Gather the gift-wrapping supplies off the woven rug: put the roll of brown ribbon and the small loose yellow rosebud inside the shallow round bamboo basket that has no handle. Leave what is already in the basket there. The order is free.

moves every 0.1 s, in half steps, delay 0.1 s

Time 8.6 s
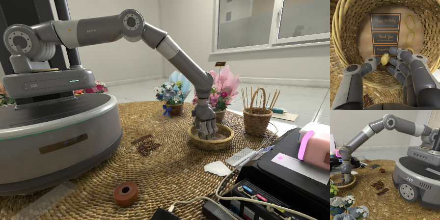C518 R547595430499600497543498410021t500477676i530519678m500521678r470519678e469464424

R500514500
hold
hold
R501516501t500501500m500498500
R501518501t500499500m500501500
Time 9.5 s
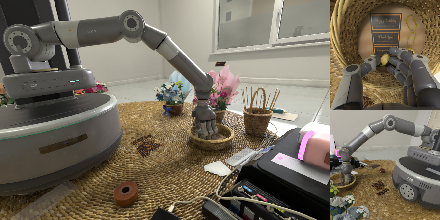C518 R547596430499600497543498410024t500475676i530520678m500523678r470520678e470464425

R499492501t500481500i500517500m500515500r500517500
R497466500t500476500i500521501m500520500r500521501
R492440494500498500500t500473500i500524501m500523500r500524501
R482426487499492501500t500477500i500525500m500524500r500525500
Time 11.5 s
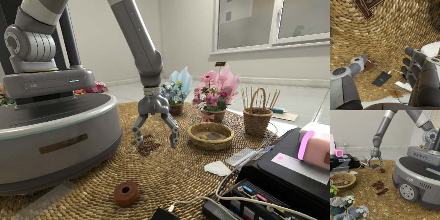C518 R485570374504599490599498515100t500438676i530560678m500561678r470560678e442411383

R422522425497460500500
R424530427497462500500
R432544429497466500500
R443556438497474500500
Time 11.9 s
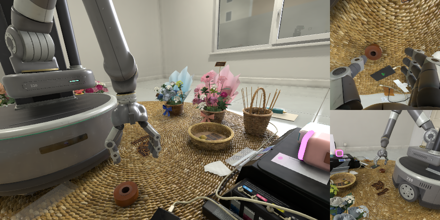C518 R470571360507599490591498542100t500438676i530560678m500561678r470560678e437409374

R465560458499482501500
R485556481499490501500
R496540493
hold
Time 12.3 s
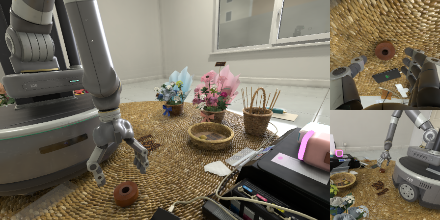C518 R461581351508599490583498556100t500437676i530560678m500561678r470560678e439416367

hold
hold
R503534500500496500500
R504552499500494500500
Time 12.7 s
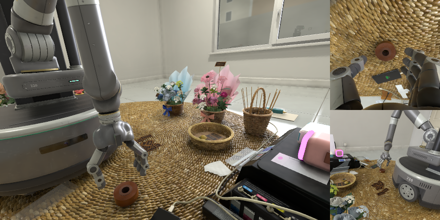C518 R461581350509599490583499556100t500437676i530560678m500561678r470560678e440417368

R503564497500496500500
R504564496499498499500
R503556500
R501542499
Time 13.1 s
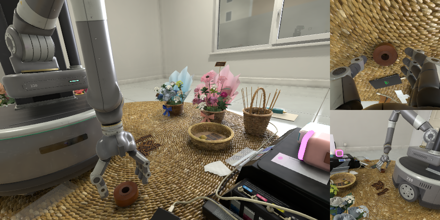C518 R462591350509599490581498558100t500437676i530560678m500561678r470560678e447426367

R501536499
R500532500
R500524500
hold
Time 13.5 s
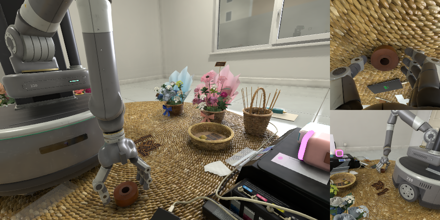C518 R463596350509599490581498558100t500437676i530560678m500561678r470560678e451431368

hold
Rt500506500i500496500m500495500r500496500
R503516500t500514500i500488500m500488500r500488500
Ri500488500m500488500r500488500
Rt500508500i500488500m500488500r500488500
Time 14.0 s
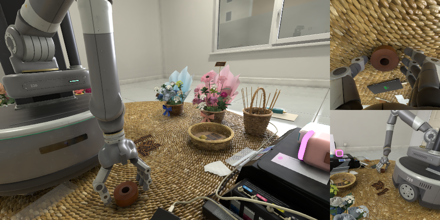C518 R463596350509599490581498558085t500445676i530554678m500554678r470554678e451431369

Rt500498500i500488500m500488500r500488500
Rt500499500i500499500m500499500r500499500
Rt500504499i500501500r500501500
Rt500511499i500501500m500500499r500501500
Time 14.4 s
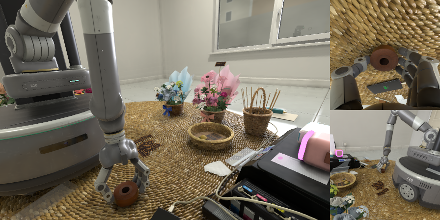C518 R463596350509599490581498558075t500447676i530543678m500545678r470543678e451431369

R499514501t500513499i500497500m500495500r500497500
R499496501t500510499
R499476501t500510499i500494499m500487499r500494499
R501458507t500510499i500494499m500485499r500494499
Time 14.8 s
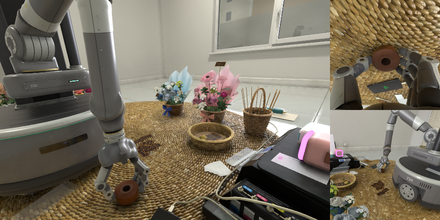C518 R463595350509599490581498558073t500454676i530543678m500550678r470543678e450429369

R505450514m500484498
R514456517t500511499i500496500m500484498r500495500
R517472517i500497500
R511494512
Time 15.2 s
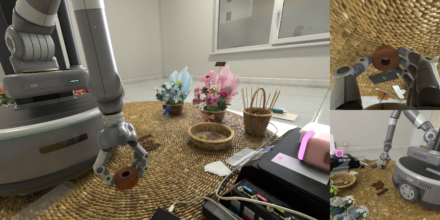C518 R464582353510599490581498559072t500453676i530539677m500548678r470540678e442417370

R504510504
hold
hold
R518510516500494500500
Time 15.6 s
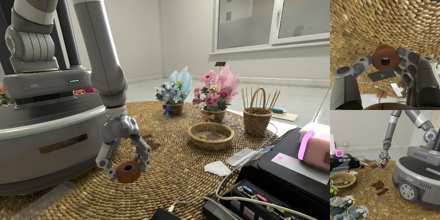C518 R466579354509599490581498558072t500453676i530539678m500548678r470540678e440415371

R539502532500488500500
R559496546500482500500
R571496556500474500500
R577500565500468500500
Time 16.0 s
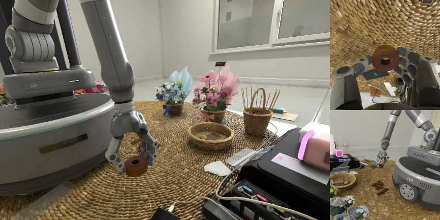C518 R473576360510599491576498565072t500453676i530539678m500548678r470540678e441414373

R579504565500466500500
R582508565500462500500
R584512567501460499500
R584514567501458499500
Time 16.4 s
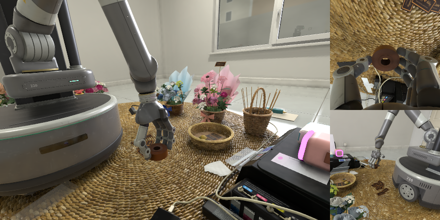C518 R491573375512599493556499583072t500453676i530539678m500548678r470540678e444415377

R582514565500456500500
R581512566500456500500
R582512568501454499500
R582514568501454499500
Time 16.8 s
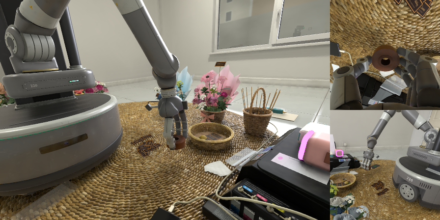C518 R509573389513599498526499597072t500453676i530539678m500548678r470540678e450422378

R584516567500456497500
R584516567500456497500
R581516566501458499500
R579514565501460499500
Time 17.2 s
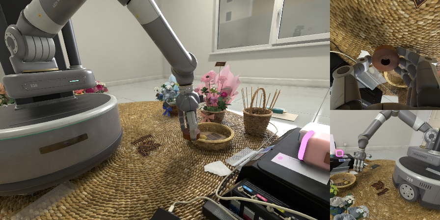C518 R527573404513599503491499600072t500453676i530539678m500548678r470540678e457433380

R579512565500462497500
R581512566499464499500
R581516566499466499500
R575524564501472499500
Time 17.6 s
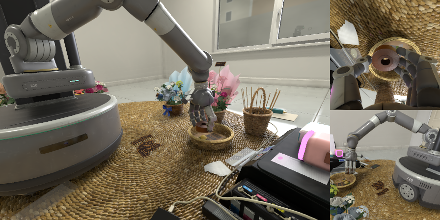C518 R545572419511599507462498592072t500453676i530539678m500548678r470540678e465447387

R568530559501478499500
R550538540500488497500
R532542525
R517532509
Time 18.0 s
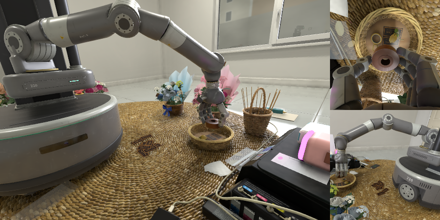C518 R559575431509599509447498585072t500453676i530539678m500548678r470540678e471463399

R506520503
hold
hold
R503536503
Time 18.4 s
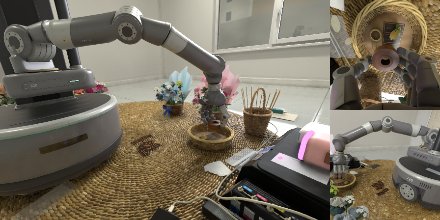C518 R561578432511599509447498585072t500453676i530539678m500548678r470540678e471467401

R506558506
R506576509
R508574506
R504566504
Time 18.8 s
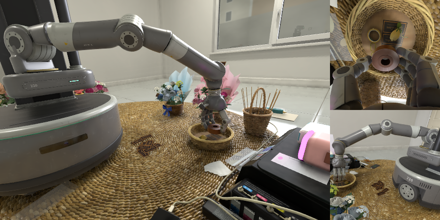C518 R562585433510599509447498585072t500453676i530539678m500548678r470540678e472475404

R501550501
R503538503
R504532501
hold
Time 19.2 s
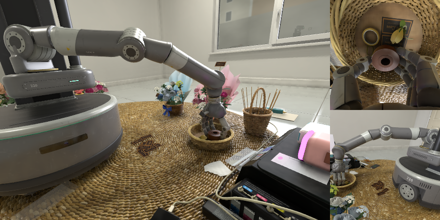C518 R563594434511599509447498585072t500453676i530539678m500548678r470540678e471484407

hold
hold
R499518499499498501500t500509499i500499500m500489499r500498500
Rt500503500m500496500r500499500
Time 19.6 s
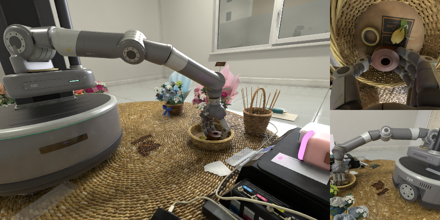C518 R563595434511599509447498585072t500453676i530539678m500548678r470540678e471485407

R500516500500500500500t500499500i500501500m500501500r500501500
Rt500498500i500502500m500502500r500502500
Rt500497500i500504500m500503500r500504500
Rt500496500i500505500m500504500r500505500
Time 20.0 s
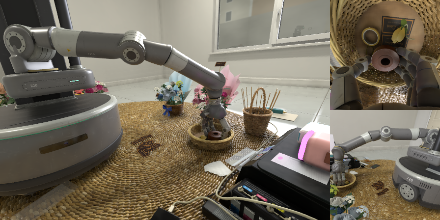C518 R563595434510599509447498584076t500451676i530540678m500550678r470541678e471485408

Rt500490500i500514500m500509500r500513500
R500516500t500493500m500506500
Rt500496500m500502500
Ri500504500m500498500
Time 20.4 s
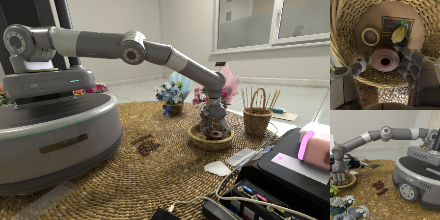C518 R563595434510599509447498584090t500443676i530552678m500557678r470552678e471485408

R500512500
R499490499
R497462497
R493432496
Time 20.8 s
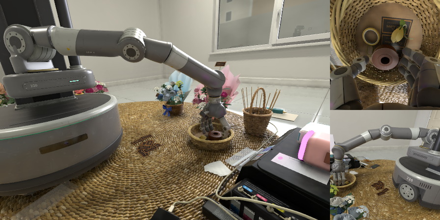C518 R563591434511599509446498584088t500443676i530554678m500555678r470554678e472483407

R483418497
R470414495e488394459
R455420496
R445426495
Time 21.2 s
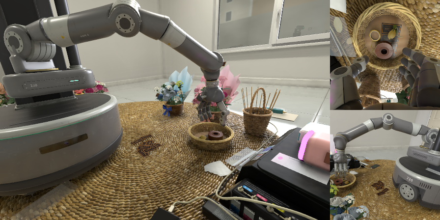C518 R558571433511599508447499585088t500443676i530554678m500555678r470554678e470461399

R441436496
R446452496
R456468498
R475490500
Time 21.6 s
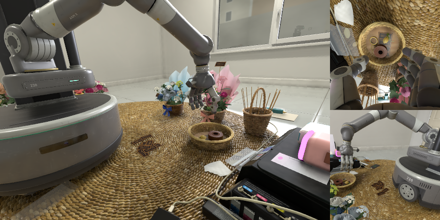C518 R546555432511599509446499584088t500443676i530554678m500555678r470554678e463439392

hold
hold
hold
hold
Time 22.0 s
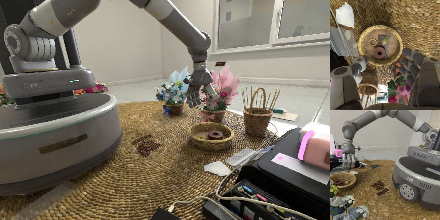C518 R544553432511599509447498584088t500443676i530554678m500555678r470554678e461436391

hold
hold
hold
hold
